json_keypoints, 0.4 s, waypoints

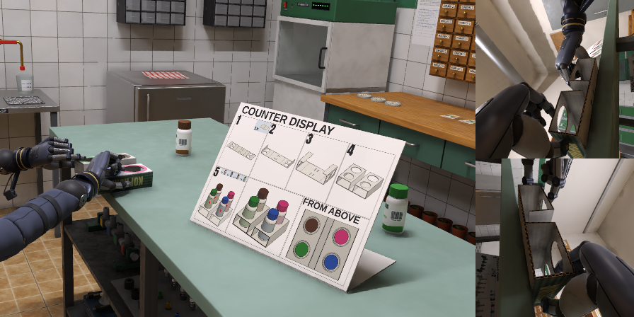R 549 -49 38, 91 26 -33, -3 82 57, 20, tips 15 23 124, 15 71 125, 6 43 74, -10 40 66, -21 39 59. L 472 101 40, 97 -19 -14, 7 79 -61, 22, tips 14 -20 125, 15 -71 126, 6 -44 73, -10 -40 65, -21 -39 58. Base. Camera 138 -1373 510, 47 83 -29, 88 -47 6
{"right": {"points": [440.7, -80.8, 77.7, 549.9, -65.6, 26.3, 548.7, -32.9, 48.8], "thumb": [14.9, 22.6, 124.3], "index": [14.9, 71.3, 125.3], "middle": [6.2, 43.1, 73.7], "ring": [-9.8, 40.2, 66.2], "little": [-21.4, 39.2, 59.4]}, "left": {"points": [355.8, 124.1, 56.7, 473.9, 117.3, 27.5, 470.8, 84.3, 52.8], "thumb": [13.5, -20.4, 124.6], "index": [14.9, -70.7, 125.7], "middle": [6.5, -43.6, 72.7], "ring": [-9.9, -40.0, 64.7], "little": [-21.3, -39.3, 58.5]}, "base": [0.0, 0.0, 0.000]}

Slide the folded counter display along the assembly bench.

{"right": {"points": [441.6, -80.3, 73.8, 550.3, -64.4, 22.0, 549.3, -33.6, 42.9], "thumb": [14.7, 23.7, 124.2], "index": [16.9, 64.4, 124.3], "middle": [6.1, 43.3, 73.0], "ring": [-9.9, 40.2, 66.5], "little": [-21.5, 39.2, 58.8]}, "left": {"points": [355.9, 124.3, 48.8, 473.8, 116.3, 20.1, 470.9, 85.2, 44.2], "thumb": [15.5, -21.7, 124.4], "index": [15.0, -69.3, 125.4], "middle": [6.3, -43.9, 72.5], "ring": [-10.0, -40.0, 65.5], "little": [-21.2, -39.5, 58.6]}, "base": [0.0, 0.0, 0.001]}
